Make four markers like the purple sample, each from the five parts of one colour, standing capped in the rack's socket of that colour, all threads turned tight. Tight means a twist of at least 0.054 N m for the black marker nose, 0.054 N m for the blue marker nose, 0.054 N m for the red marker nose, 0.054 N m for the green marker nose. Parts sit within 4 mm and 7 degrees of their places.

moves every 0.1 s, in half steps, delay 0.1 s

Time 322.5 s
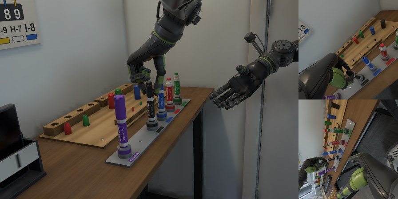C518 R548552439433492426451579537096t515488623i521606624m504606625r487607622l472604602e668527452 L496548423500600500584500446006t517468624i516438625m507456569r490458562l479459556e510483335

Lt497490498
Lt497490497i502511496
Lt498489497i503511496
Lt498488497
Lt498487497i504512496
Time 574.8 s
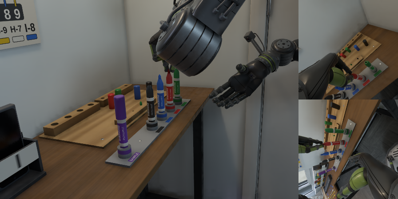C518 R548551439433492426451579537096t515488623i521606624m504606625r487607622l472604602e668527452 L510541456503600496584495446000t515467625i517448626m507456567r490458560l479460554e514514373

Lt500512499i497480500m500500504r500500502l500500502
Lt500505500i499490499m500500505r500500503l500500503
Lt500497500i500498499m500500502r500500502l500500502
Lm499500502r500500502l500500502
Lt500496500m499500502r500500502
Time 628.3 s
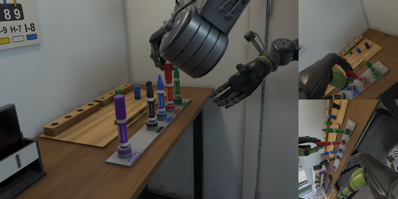C518 R548551439433492426451579537096t515488623i521606624m504606625r487607622l472604602e668527452 L510540455500600503584502447014t516470624i524441625m506441625r490457556l478458551e516514368

L503506501
L502504499
L502504499
L502504499
L503504501
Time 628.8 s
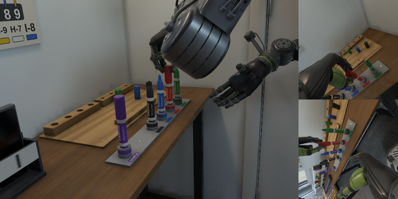C518 R548551439433492426451579537096t515488623i521606624m504606625r487607622l472604602e668527452 L510542455500600503585502447014t516470624i524441625m506441625r490457556l478458551e516514367

L500504500
L500504500
hold
L503502501
hold
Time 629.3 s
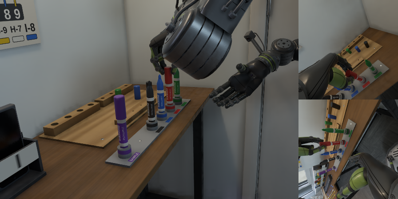C518 R548551439433492426451579537096t515488623i521606624m504606625r487607622l472604602e668527452 L510543455500600504585502447014t516470624i524441625m506441625r490457556l478458551e517515367

hold
hold
hold
L501502502
hold
hold
L500502500
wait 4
L501500502
L503498501
L503496501
L501494502
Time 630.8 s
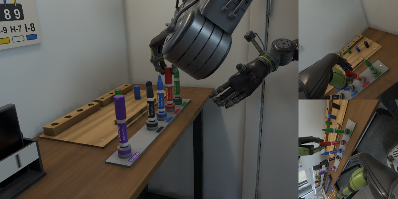C518 R548551439433492426451579537096t515488623i521606624m504606625r487607622l472604602e668527452 L510543455500600503585501447014t516470624i524441625m506441625r490457556l478458551e517515367

L501494502
L501494502
hold
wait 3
L503500501
L502502499
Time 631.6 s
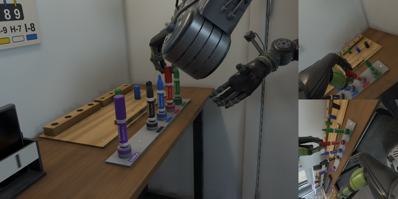C518 R548551439433492426451579537096t515488623i521606624m504606625r487607622l472604602e668527452 L510542455500600503585502447014t516470624i524441625m506441625r490457556l478458551e517515367

L502502499
L500502500
hold
hold
L502500499
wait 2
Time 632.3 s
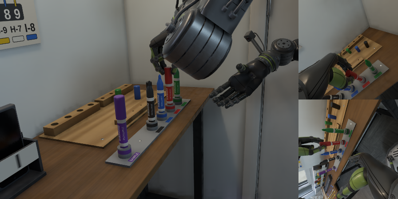C518 R548551439433492426451579537096t515488623i521606624m504606625r487607622l472604602e668527452 L510543455500600503585502447014t516470624i524441625m506441625r490457556l478458551e517515367

Lt501487496i499507497m500506497
L501500502t500495499i499502499m500502499
Lt500501500i500499500m500499500
Lt500503500i500497500m500497500
Lt500505500i500495500m500495500
Lt500511500i500486500m500487500r500502503l500501504
Lt500507500i500489500m500489500r500502506l500501503
Lt499503500i500493500m500493500r500501504l501502506
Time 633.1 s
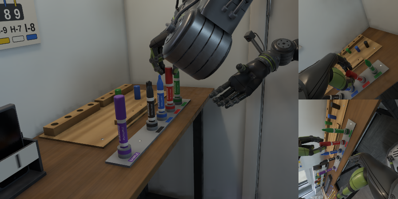C518 R548551439433492426451579537096t515488623i521606624m504606625r487607622l472604602e668527452 L510543455500600503585502447027t516476625i524434625m506434625r490458557l478459551e517515367

Li500499500m500499500r500500502l501500503
Lr500500502l500500503
Ll500500502
Lr500500502
Lr500500502
Lr500500502l501500501
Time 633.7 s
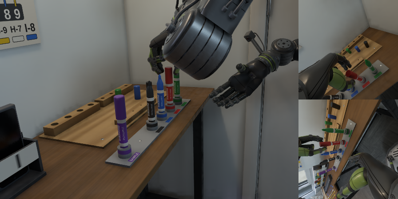C518 R548551439433492426451579537096t515488623i521606624m504606625r487607622l472604602e668527452 L510543455500600503585502447037t515479625i524427625m506428625r490459563l478460558e517515367

Lr500500502
hold
L503492501r500501501l500501501
L503484501
L503474501
L501468502
L500466504
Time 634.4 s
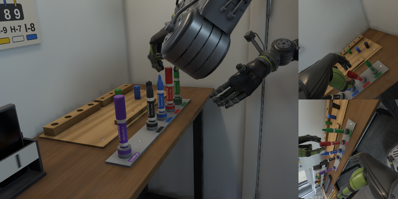C518 R548551439433492426451579537096t515488623i521606624m504606625r487607622l472604602e668527452 L510540455500600504585502447037t515479625i524427625m506428625r490460566l479461560e516515368

L496468511
L485480522498502501500
L477492532
L473498542e485496537
L470502546
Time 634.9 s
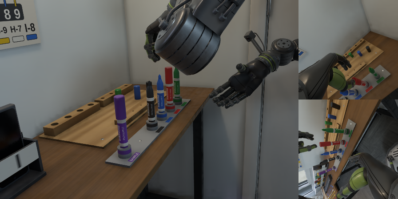C518 R548551439433492426451579537096t515488623i521606624m504606625r487607622l472604602e668527452 L507534459500600503584501446037t515479625i524428625m506428625r490460566l478461560e514514375

L467506549
L465508550498502501500
L465510550
L465512550
L465520550
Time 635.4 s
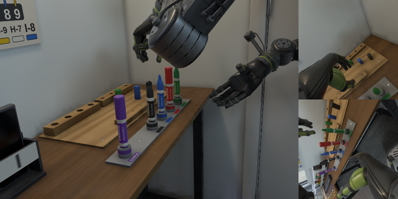C518 R548551439433492427451579537096t515488623i521606624m504606625r487607622l472604602e668527452 L497536473500600501584501445037t515479625i524428625m506428625r490460566l478461560e511513386

L466526547500502500500
L469532544
L474536540
L476538535499500503500
L480540528
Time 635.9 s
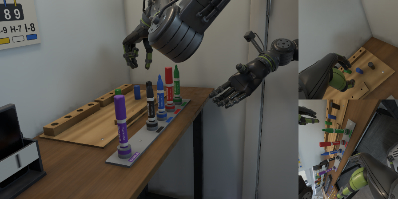C518 R548551439433492427451579537096t515488623i521606624m504606625r487607622l472604602e668527452 L487545487501600501583500444037t515479625i524428625m506428625r490460566l479461560e512512398

L485542522501502502500e505498515
L490542513e503500507
L496538506
L501532502500500500500
L502516499
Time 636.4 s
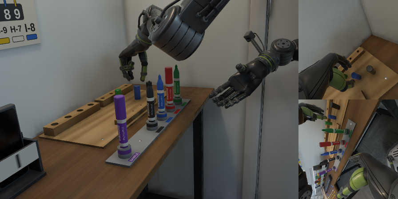C518 R548551439433492427451579537096t515488623i521606624m504606625r487607622l472604602e668527452 L484556491500600500583500444037t515479625i524428625m506428625r490460566l479461560e513513401

L502504499
hold
hold
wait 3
L501496497
hold
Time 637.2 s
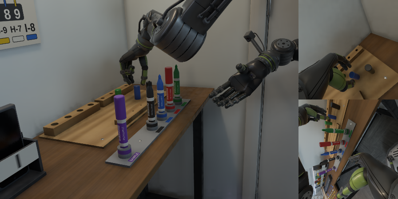C518 R548551439433492426451579537096t515488623i521606624m504606625r487607622l472604602e668527452 L484559491500600500583500444037t515479625i524428625m506428625r490460566l479461560e514513401

hold
hold
L502504499
L502510499
L502516499
L502516499501500502500
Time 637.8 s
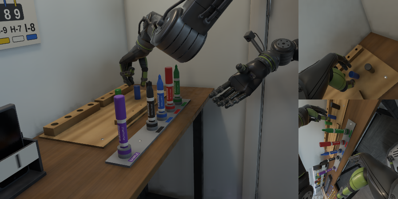C518 R548551439433492426451579537096t515488623i521606624m504606625r487607622l472604602e668527452 L483561491500600500583500444037t515479625i524428625m506428625r490460566l479461560e514514400

L502516499
L502514499
L502508499
hold
hold
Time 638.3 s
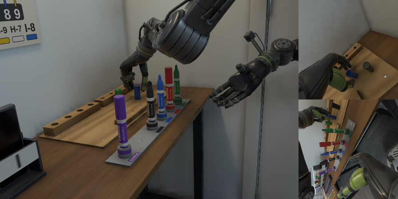C518 R548551439433492426451579537096t515488623i521606624m504606625r487607622l472604602e668527452 L483564491499600500583500444037t515479625i524428625m506428625r490460566l479461560e515514400

hold
Lt500494500i500505500m500505500
hold
Lt500494500i500505500m500505500
Lt500495500i500505500m500505500
Lt500495500i500505500m500505500
Lt500495500i500505500m500505500
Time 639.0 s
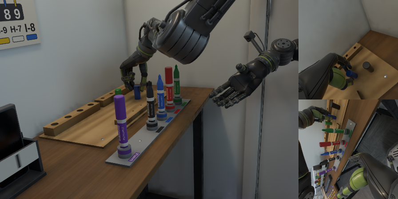C518 R548551439433492426451579537096t515488623i521606624m504606625r487607622l472604602e668527452 L483564491499600500583500444024t515472625i524434625m506434625r490460566l479461560e515515400

Lt500495500i500506500m500505500
Lt500500499i500501500m500505500
Lt501493498i499503499m500502499
Lt501486495i499505498m500504497r500500497l501500498
Lt502480494i498508497m500506496
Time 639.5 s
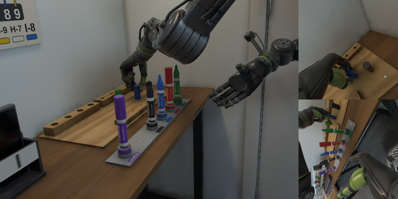C518 R548551439433492426451579537096t515488623i521606624m504606625r487607622l472604602e668527452 L483564491499600500583500444017t515470625i524438626m506439626r490460566l479461560e515515400

Lt502482494r500500497l501499497
Lm500508497r500500497l501500497
Lt502484495l501500497
Li499509497r500500497l500500498
Lr500499497l500500498
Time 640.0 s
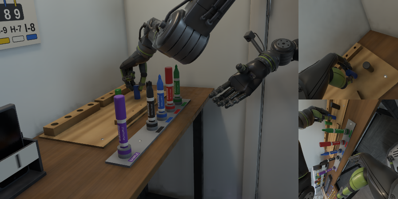C518 R548551439433492426451579537096t515488623i521606624m504606625r487607622l472604602e668527452 L483564491499600500583500444014t515467624i524438625m507438625r490460561l479461555e515515400

hold
Lr500499497l500499498
hold
hold
L502492499r500499499l500499499
L502484499
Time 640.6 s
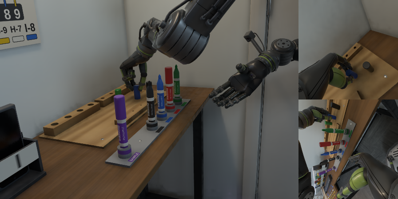C518 R548551439433492426451579537096t515488623i521606624m504606625r487607622l472604602e668527452 L483564491499600500583500444014t515468624i524438625m507438625r490459557l479460552e515515400

L502474499
L504466498t503484495r500499499l500499499
L501456497
L499450498
L500454500
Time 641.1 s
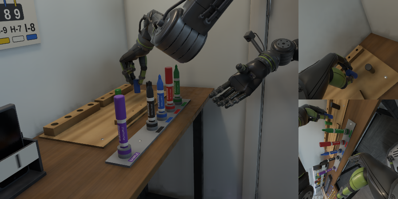C518 R548551439433492426451579537096t515488623i521606624m504606625r487607622l472604602e668527452 L484557491499600500583501444014t515468624i524438625m507438625r490458556l478458551e514513400

L502460499
L503460497
L504456494
L509456485e485490491
L513456475e486490482
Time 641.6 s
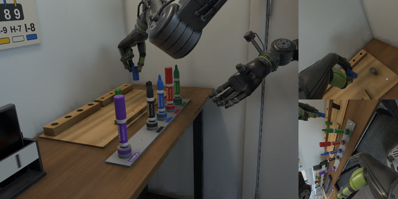C518 R548551439433492426451579537096t515488623i521606624m504606625r487607622l472604602e668527452 L484544490499600500583501444014t515468624i524438625m507439625r490458556l478458551e510511400

L516462462500498500500e490496472
L519468454
L522472449
L522472445
L524472444499498498500
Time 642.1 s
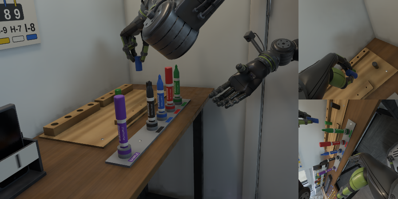C518 R548551439433492426451579537096t515488623i521606624m504606625r487607622l472604602e668527452 L488536480499600501583501444014t515468624i524438625m507439625r490458556l478458551e508510392

L525470443
L524470446
L523474447
L522478445
L524480444
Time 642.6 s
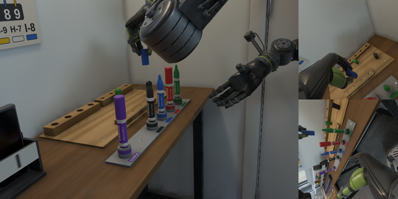C518 R548551439433492426451579537096t515488623i521606624m504606625r487607622l472604602e668527452 L494528463500600501584501445014t515468624i524438625m507439625r490458556l478458551e508509377

L524486444500498500500
L523494447e501486447
L522498449
L520500450
L518504455
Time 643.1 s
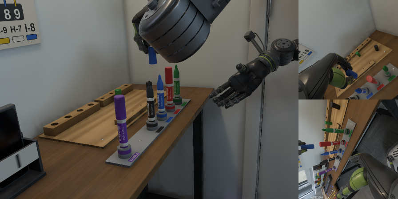C518 R548551439433492426451579537096t515488623i521606624m504606625r487607622l472604602e668527452 L500526449500600501584501446014t515468624i524438625m507439625r490458556l478458551e508507365

L516508462
L513514470
L510516478497498499500
L506510489
L504502498500500500500
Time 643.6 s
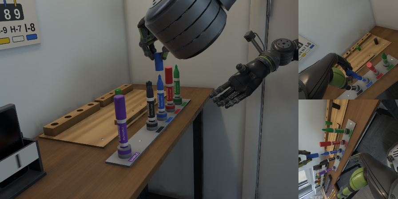C518 R548551439433493426451579537096t515488623i521606624m504606625r487607622l472604602e668527452 L503529439500600500584500446014t515468624i524438625m507439625r490458556l478458551e511503353

hold
hold
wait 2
L501500502
L502500504
L502500504
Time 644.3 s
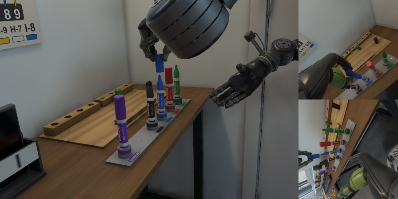C518 R548551439433493426451579537096t515488623i521606624m504606625r487607622l472604602e668527452 L503530438500600500584500446014t515468624i524438625m507439625r490458556l478458551e511503352

hold
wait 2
L501500502
L501504502
L502506499503500501500
L502506499
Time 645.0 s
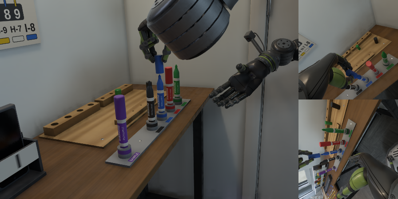C518 R548551439433492426451579537096t515488623i521606624m504606625r487607622l472604602e668527452 L503531439500600501584500446014t515468624i524438625m507439625r490458556l478458551e512503353

L501508502
L501510502
L501510502
L501508502
L503510501
